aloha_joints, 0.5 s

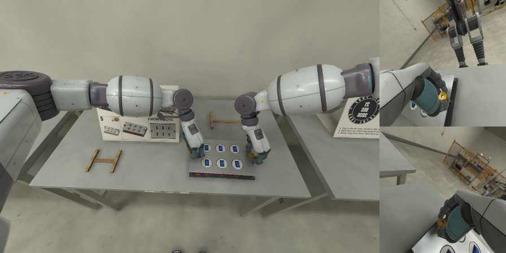R joints -65 138 47 109 -69 84 34, 485 -268 70, 1 -1 -100, -93 -37 0, 20, tips 22 38 153, 34 79 154, 9 77 153. L joints 93 35 -103 105 115 -66 -84, 488 6 71, 0 -1 -100, 80 60 0, 19, tips 21 -39 152, 34 -78 154, 9 -79 154. Torso joints 538. Base. Head 3 50. Camera 145 4 662, 64 3 -77, 4 -100 0
[1.628, 0.603, -1.791, 1.827, 2.010, -1.143, -1.473, 0.16, 0.021, -0.039, 0.152, 0.034, -0.078, 0.154, 0.009, -0.079, 0.154, -1.129, 2.406, 0.824, 1.908, -1.208, 1.463, 0.600, 0.17, 0.022, 0.038, 0.153, 0.034, 0.079, 0.154, 0.009, 0.077, 0.153, 0.538, 0.000, 0.000, 0.000, 0.045, 0.873]

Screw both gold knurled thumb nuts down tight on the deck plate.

[1.692, 0.342, -1.869, 1.735, 1.899, -1.672, -2.272, 0.04, 0.023, -0.057, 0.146, 0.032, -0.065, 0.150, 0.008, -0.066, 0.149, -0.987, 2.251, 0.620, 1.878, -0.750, 0.987, 1.149, 0.04, 0.025, 0.063, 0.144, 0.032, 0.068, 0.151, 0.009, 0.068, 0.151, 0.538, 0.000, 0.000, 0.000, 0.044, 0.872]
